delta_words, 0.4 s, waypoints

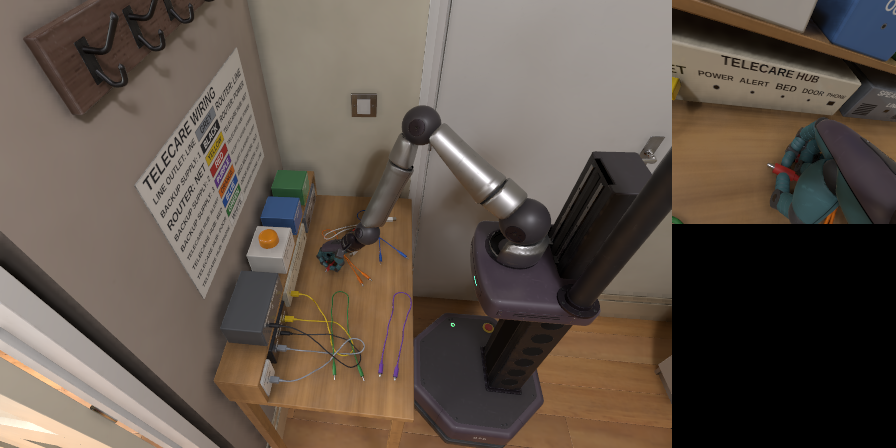R -91 1046 764, -16 97 -20, -81 -1 59, 1, tips 18 34 106, 19 57 107, 6 44 74, -10 40 66, -21 39 59. Base. Camera 1845, -5 73 68, 100 6 0

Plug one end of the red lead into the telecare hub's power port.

R right 1 down 2 near 1 tipaway 0 close 1t501507497i501493497m500500495r500500496l501501496 B500500500
